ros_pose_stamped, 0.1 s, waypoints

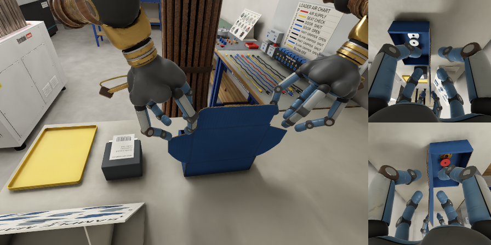R 803 -150 253, 0 37 -93, -68 68 28, 54, tips 0 -37 179, 37 0 179, 0 37 179, -37 0 179. L 788 170 253, 1 -37 -93, 66 70 -28, 55, tips 0 37 179, 37 0 179, 0 -37 179, -37 0 179. Base. Camera 1145 -183 549, -76 12 -64, 10 99 6
right_pose: {position: {x: 0.8027, y: -0.1496, z: 0.2528}, orientation: {x: -0.361, y: 0.913, z: 0.178, w: 0.068}}
right_gripper: {position: 0.0544}
right_thumb: {thumb_x: 0.0000, thumb_y: -0.0369, thumb_z: 0.1790}
right_index: {index_x: 0.0373, index_y: 0.0000, index_z: 0.1789}
right_middle: {middle_x: 0.0000, middle_y: 0.0372, middle_z: 0.1788}
right_ring: {ring_x: -0.0372, ring_y: 0.0002, ring_z: 0.1786}
left_pose: {position: {x: 0.7882, y: 0.1703, z: 0.2531}, orientation: {x: 0.346, y: 0.919, z: -0.176, w: 0.070}}
left_gripper: {position: 0.0548}
left_thumb: {thumb_x: 0.0000, thumb_y: 0.0375, thumb_z: 0.1790}
left_index: {index_x: 0.0369, index_y: -0.0001, index_z: 0.1790}
left_middle: {middle_x: -0.0002, middle_y: -0.0369, middle_z: 0.1790}
left_ring: {ring_x: -0.0370, ring_y: 0.0003, ring_z: 0.1788}
base: {forward: 0.0000, left: 0.0000, turn_left: 0.000}

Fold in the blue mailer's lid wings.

right_pose: {position: {x: 0.8045, y: -0.1502, z: 0.2341}, orientation: {x: -0.360, y: 0.913, z: 0.178, w: 0.068}}
right_gripper: {position: 0.0533}
right_thumb: {thumb_x: 0.0000, thumb_y: -0.0370, thumb_z: 0.1794}
right_index: {index_x: 0.0366, index_y: 0.0000, index_z: 0.1789}
right_middle: {middle_x: 0.0000, middle_y: 0.0371, middle_z: 0.1792}
right_ring: {ring_x: -0.0375, ring_y: 0.0002, ring_z: 0.1786}
left_pose: {position: {x: 0.7880, y: 0.1695, z: 0.2346}, orientation: {x: 0.346, y: 0.919, z: -0.177, w: 0.070}}
left_index: {index_x: 0.0370, index_y: -0.0002, index_z: 0.1789}
left_middle: {middle_x: -0.0002, middle_y: -0.0370, middle_z: 0.1790}
left_ring: {ring_x: -0.0371, ring_y: 0.0003, ring_z: 0.1788}
base: {forward: -0.0005, left: -0.0001, turn_left: 0.000}
